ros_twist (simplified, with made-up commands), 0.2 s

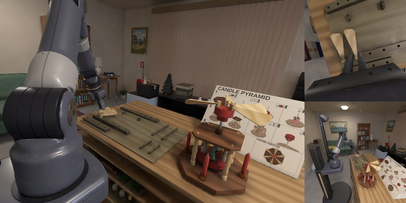R 447 348 971, 33 0 -95, 0 -100 0, 16. Base. Camera -52 -377 1287, 77 57 -30, 61 -79 7

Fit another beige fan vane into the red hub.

twist: {linear: {x: -0.001, y: 0.007, z: -0.025}, angular: {x: 0.00, y: 0.00, z: 0.00}}
gripper: {position: 0.016}
cmd_vel: {linear: {x: 0.000, y: 0.000}, angular: {z: 0.00}}
